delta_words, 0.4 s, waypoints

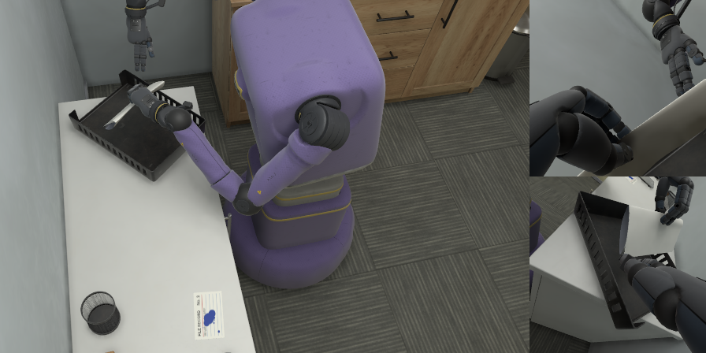R -290 1270 1297, 1 99 17, -1 17 -99, 26, tips 51 88 63, 26 130 84, 7 130 84. L -277 1237 1048, -49 78 39, 63 63 -46, 1, tips 17 -31 106, 26 -47 107, 7 -47 107. Camera 2125, 7 84 54, 100 -8 0

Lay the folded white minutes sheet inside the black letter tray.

R up 1 tipaway 0 close 1t500501500i500500500m500500501 L left 9 down 3 away 11 tipaway 0 close 1t500499500i500503499m500501499
